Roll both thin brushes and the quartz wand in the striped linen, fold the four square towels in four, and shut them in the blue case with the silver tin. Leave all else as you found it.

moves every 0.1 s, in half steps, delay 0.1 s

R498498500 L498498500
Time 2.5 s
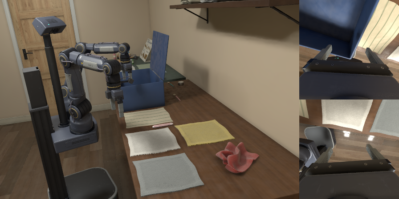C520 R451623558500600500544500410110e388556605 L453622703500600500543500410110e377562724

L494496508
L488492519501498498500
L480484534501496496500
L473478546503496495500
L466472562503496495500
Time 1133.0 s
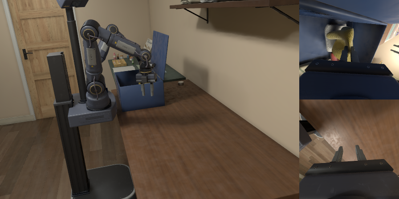C520 R489622613500600499596500471039e422523603 L487640743514574435516433427009e424540774

L492520525
L492518527
L490518527
L490518527
L490518527
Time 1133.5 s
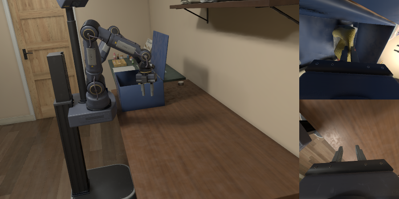C520 R489622613500600499596500471039e422523603 L485646750514574435516433427009e426543777

L490518527
L490518527
L490518527
L490518527
L490516527
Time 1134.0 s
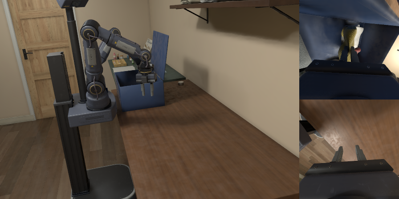C520 R489622613500600499596500471039e422523603 L483651757514574435516433427009e427547781

L492514525
L493512520
L493508514
L494506510
hold
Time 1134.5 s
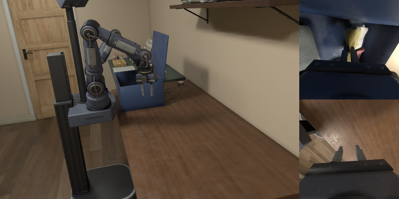C520 R489622613500600499596500471039e422523603 L482654763514574435516433427009e427550783

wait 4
L500498498
hold
hold
hold
L497502503
L496504507
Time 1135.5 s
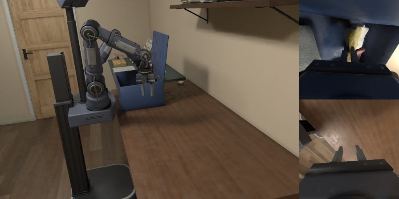C520 R489622613500600499596500471039e422523603 L482655763514574435516433427009e427550784

L495508514
L494512518
L493516522
L492520527
L491522529502498500500
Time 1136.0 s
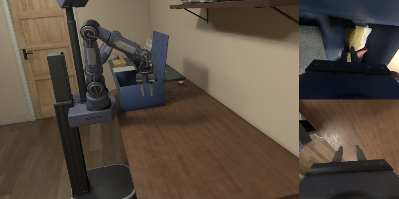C520 R489622613500600499596500471039e422523603 L481658768514574435516433427009e428553786

L491522529504498499500
L490524527508500500500
L492526527511500501500
L495522522511500501500
L494518518509500502500
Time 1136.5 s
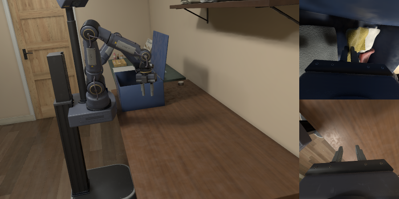C520 R489622613500600499596500471039e422523603 L479665775514578439517437424009e429556788

L495514512507500502500
L496510507507500502500
L497504505
hold
L498498500
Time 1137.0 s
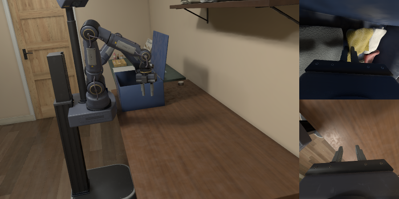C520 R489622613500600499596500471039e422523603 L478668778513581443517441421009e430557788

hold
L500498498500500500514
L500500498500500500507
L500502498500500500515
L498502500
L498502500500500500505
hold
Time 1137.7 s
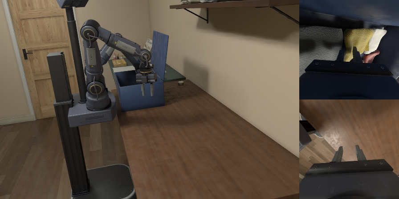C520 R489622613500600499596500471039e422523603 L479668778513581443517441421021e430558788

hold
hold
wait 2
L497490503
L496482509500500500504
L494472518
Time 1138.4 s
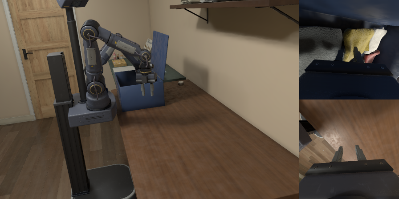C520 R489622613500600499596500471039e422523603 L478668778513581443518441421028e430558788

L493466522502500500500
L491458523506500500500
L490454517511500501496
L491460506516500504500
L495470495520500505495
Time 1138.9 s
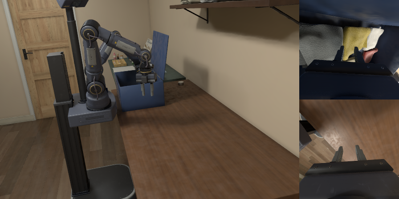C520 R489622613500600499596500471039e422523603 L477659784513583446518445419032e426551786

L498478490522500505500
L497478488522500505500
L495478489522500505500
L495478489522500507500
L497478488522500507500
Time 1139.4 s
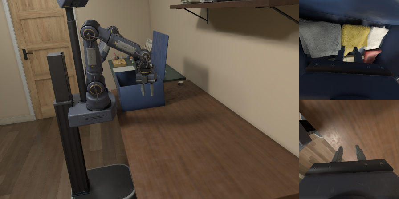C520 R489622613500600499596500471039e422523603 L476652782509592463520462410027e424541777

L497480486522500505496
L495482481522502505500
L493484473522502505495
L491486465522500505505
L490488461522500505500
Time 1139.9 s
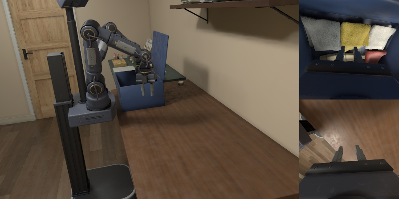C520 R489622613500600499596500471039e422523603 L475648777504598482521482404026e422534766

L492490461520500505500
L494492467516500504500
L494494475511500503500
L494496483509500502500
L496496491504500501503
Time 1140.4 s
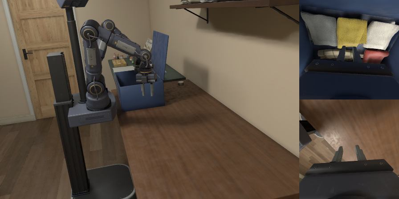C520 R489622613500600499596500471039e422523603 L474645768501600498521498402022e421529757

hold
L498500500500500500495
hold
hold
L498498500
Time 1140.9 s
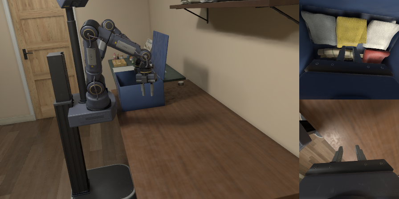C520 R489622613500600499596500471039e422523603 L473645767500600500521500402020e421529756

hold
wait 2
L495506497
L492512494500500500495
L489520490
L489526488500500500490
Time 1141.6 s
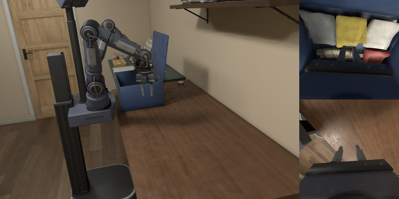C520 R489622613500600499596500471039e422523603 L473647766500600500521500402020e422529756

L486536485
L483542484500500500489
L481544482
L481544482500498498495
L483544484
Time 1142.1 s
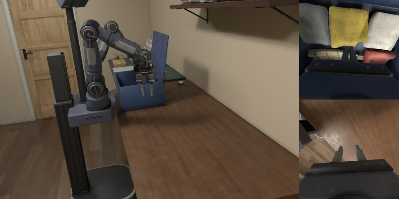C520 R489622613500600499596500471039e422523603 L469657762500600500522500402000e428532755

L486546485498500500500
L489540490
L492536494500500500500
L493526496
L495518497
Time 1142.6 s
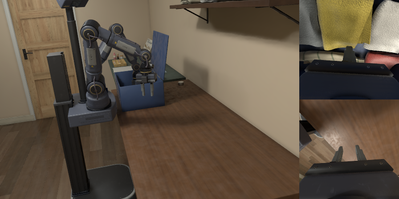C520 R489622613500600499596500471039e422523603 L466668760500600500522500402000e436537755

L498508499
hold
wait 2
L498500500
L498502500
L498504500
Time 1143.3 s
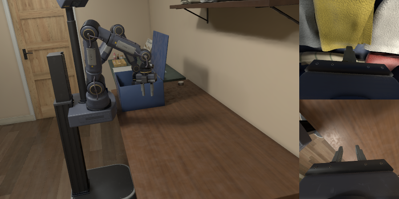C520 R489622613500600499596500471039e422523603 L466670759500600500522500402000e438538755

L498504500
L498504500
hold
L498504499
L498504499
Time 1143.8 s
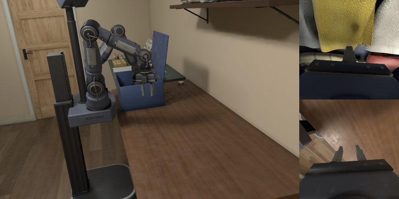C520 R489622613500600499596500471039e422523603 L466671759500600500522500402000e439539755

L498504500
L498504500
L498504500
L498504500
L498504500
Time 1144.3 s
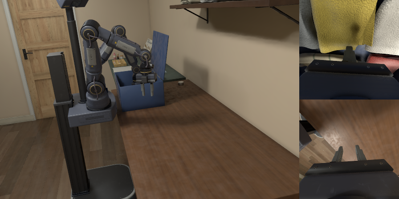C520 R489622613500600499596500471039e422523603 L466673759500600500522500402000e440540755

L498498500
hold
hold
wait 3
L498500499
L499500496
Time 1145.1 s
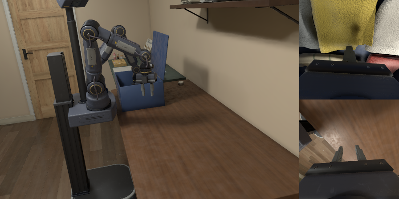C520 R489622613500600499596500471039e422523603 L466673759500600500522500402000e440540756

L499500494
L500500492
L499500490
L501498489
L501498489
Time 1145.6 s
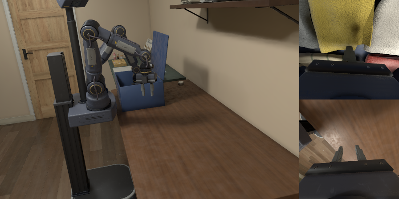C520 R489622613500600499596500471039e422523603 L466673757500600500522500402000e441540754

L501500489
L499500490
L499500490
hold
L499500496
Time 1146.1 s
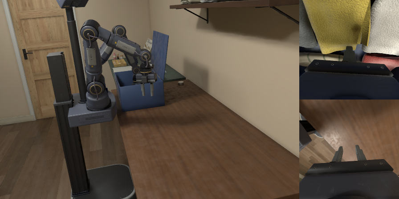C520 R489622613500600499596500471039e422523603 L467673755500600500522500402000e441540752

hold
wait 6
L499500502
L497500505
L498500509
L496500509
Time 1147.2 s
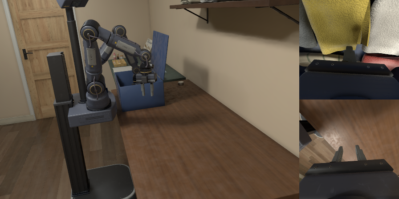C520 R489622612500600499596500471039e422523603 L467673755500600500522500402000e441540752

L496500509
L496500509
L496500509
L498500507
hold
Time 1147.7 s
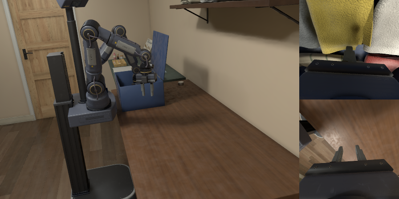C520 R489622612500600499596500471039e422523603 L466673757500600500522500402000e441540754

hold
hold
L498490500
L498480500
L498470500
L500460500502500500514
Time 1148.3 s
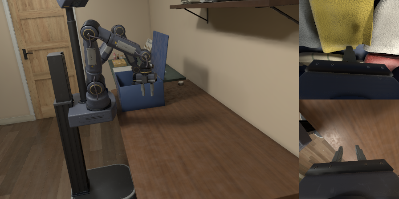C520 R489622613500600499596500471039e422523603 L466671758500600500522500402000e439539754

L508450500502500500510
L518444499500500500523
L525444500
L529444499500500500523
L532446498
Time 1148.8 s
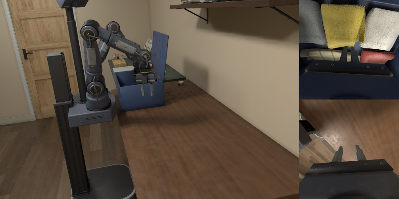C520 R489622613500600499596500471039e422523603 L470658758500600500522500402010e430532752

L533448500500500500523
L529452501
L523460500500500500505
L515472500
L510480499
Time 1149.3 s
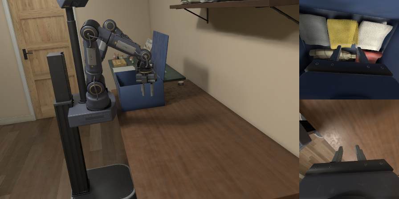C520 R489622613500600499596500471039e422523603 L478646757500600500522500402050e425529751

L506488499
hold
hold
L496500501
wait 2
R494494501500504500500 L498486500500500500505
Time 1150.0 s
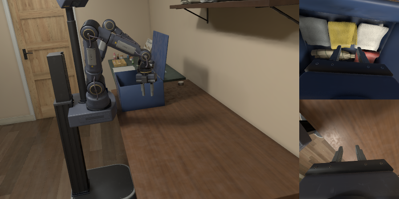C520 R489622613500600499596500471039e422523603 L479643757500600500522500402050e424529751

R488488503500508500500 L498472500500500500508
R483482504500514500500 L496454501
R479478505500518500500 L494442500500500500516
R475474506500522500500 L494424500
R469468510500526500500 L492412500500500500506
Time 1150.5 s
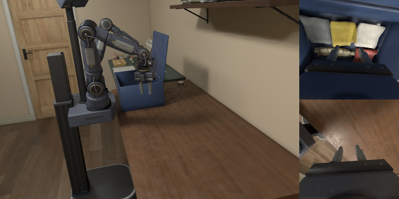C520 R486618613500600499592500462039e418523602 L479634757500600501522500402066e418526751

R468466510500528500500 L490408501
R468466510500530500500 L486406502498500500506
R469466508500530500500 L484408502
R469466508502528500500 L481410505500500500504
R471470507502524500500 L483422504
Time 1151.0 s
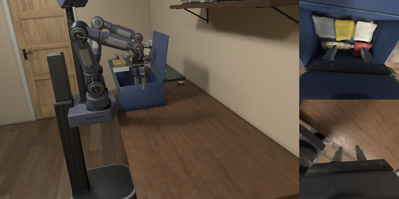C520 R479610616500600499580500440039e407524600 L476611758500600500522500402078e403523753

R477476508500520500500 L484436502
R483482506500516500500 L488450501
R486486503500510500500 L490464502
L494482501
R496498501500502500500 L496492501500500502504
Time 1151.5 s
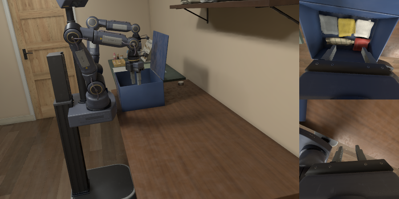C520 R474604617500600500568500427039e400525599 L473595758500600500522500402082e396522754

hold
hold
hold
L498500500500500498504
hold
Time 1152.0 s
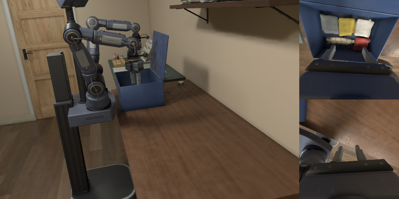C520 R473604618500600500568500426039e400525599 L473594759500600500522500402086e396522754

hold
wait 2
L498500499500500500503
R498498499
hold
L498498500500500500495
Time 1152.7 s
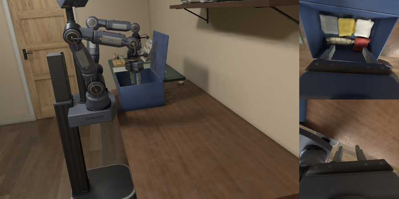C520 R473604617500600500568500427039e400525599 L473594758500600500522500402089e395522754

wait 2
L498498500500500500504
L498498500500500500514
hold
L498500499
hold
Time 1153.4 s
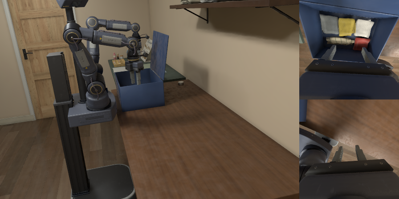C520 R473604617500600500568500426039e400525599 L473594759500600500522500402083e396522754

L498500500500500500503
L498498500500500500488
hold
hold
hold
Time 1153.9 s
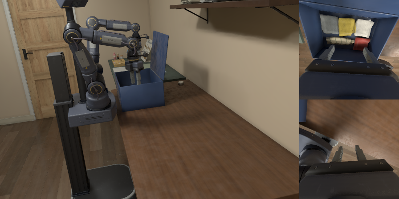C520 R473604617500600500568500426039e400525599 L473594759500600500522500402086e396522754

B500503500
B500511500
B500522500
B500533500
B501542500
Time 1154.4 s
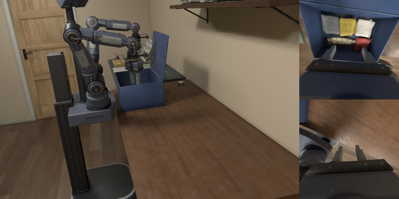C520 R473604621500600500568500426039e399525604 L472594762500600500522500402084e395522758

B501551499
B501558499
B500563500
B500567500
B501571500
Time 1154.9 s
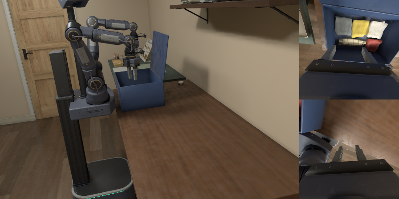C520 R467604648500600500568500426039e393525630 L466594789500600500522500402084e389522785

B501569500
B501570500
B501566499
B501562499
B500554500
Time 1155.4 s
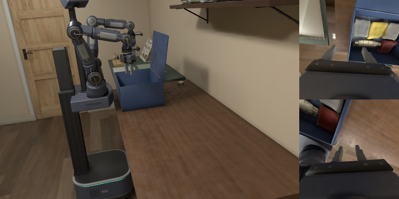C520 R459604684500600500568500426039e386525666 L459594825500600500522500402084e382522821

B500547500
B500539500
B501529500
B500518500
hold
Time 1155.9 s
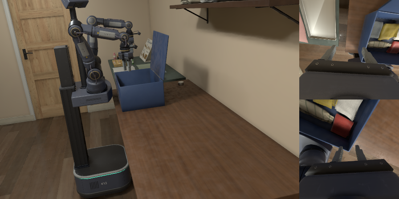C520 R454604707500600499568499426039e381525688 L454594848500600500522500402084e377522843

hold
hold
hold
hold
hold
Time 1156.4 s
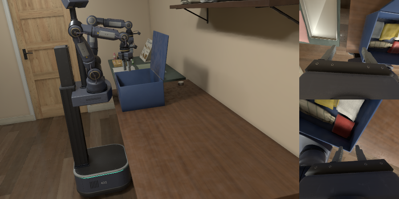C520 R454604708500600500568500426039e380525690 L454594849500600500522500402084e377522845

hold
hold
L507504504501502496500
L517510508500504492504
L528518513501506487500
L537522515502508485500
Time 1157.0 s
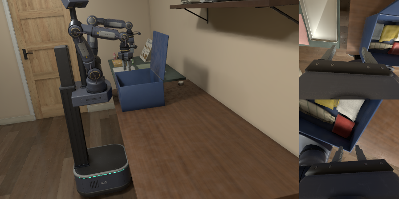C520 R454604708500600500568500426039e380525690 L456596850504600500520499402084e377522845

L549530521503510479500
L558536525504512474500
L562536525503512472500
L564536525503512472500
L564538525503514472500
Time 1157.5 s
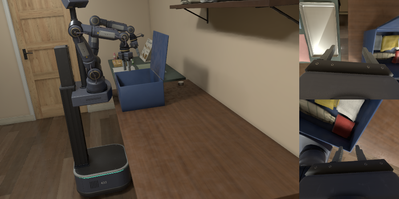C520 R454604708500600500568500426039e380525690 L471604856523597501510499401088e382523845

L566538523503514472500
L569542520502514475500
L569544513502514475500
L570548507500514477500
L568550501499514480500
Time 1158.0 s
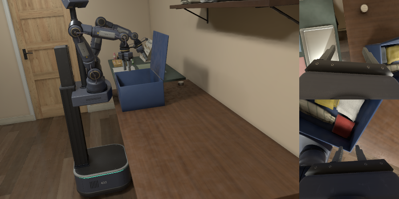C520 R454604708500600500568500426039e380525690 L489616861544590498497500400088e394526847

L566548500499514482500
L566548500499516482500
L567550497498516482500
L568550493498514482500
L566548485498510484500
